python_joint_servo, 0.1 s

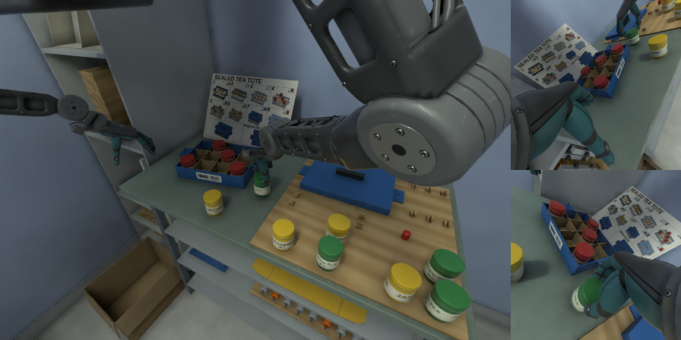R joints -15 42 -36 104 13 -31 17, 328 -200 73, 0 0 -100, 86 50 -1, 48, tips 15 14 124, 24 77 125, 6 77 125, -10 40 59. L joints -27 48 -20 111 45 -32 -23, 303 246 114, 0 0 -100, -71 71 0, 96, tips 15 12 123, 21 -106 124, 4 -106 125, -13 -107 122. Torso joints 611. Base. Camera -242 -350 532, 77 23 -59, 26 -97 -5
right.servo_j([-0.266, 0.738, -0.620, 1.819, 0.233, -0.535, 0.293])
right.gripper.move(0.048)
right.move_thumb(0.015, 0.014, 0.124)
right.move_index(0.024, 0.077, 0.125)
right.move_middle(0.006, 0.077, 0.125)
right.move_ring(-0.010, 0.040, 0.059)
left.servo_j([-0.466, 0.835, -0.352, 1.942, 0.792, -0.557, -0.409])
left.gripper.move(0.096)
left.move_thumb(0.015, 0.012, 0.123)
left.move_index(0.021, -0.106, 0.124)
left.move_middle(0.004, -0.106, 0.125)
left.move_ring(-0.013, -0.107, 0.122)
torso.move(0.611)
base.move(0.000, 0.000, 0.000)

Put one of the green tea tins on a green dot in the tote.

right.servo_j([-0.290, 0.780, -0.593, 1.913, 0.244, -0.591, 0.311])
right.gripper.move(0.033)
right.move_thumb(0.016, 0.030, 0.122)
right.move_index(0.023, 0.069, 0.124)
right.move_middle(0.006, 0.070, 0.124)
right.move_ring(-0.010, 0.041, 0.058)
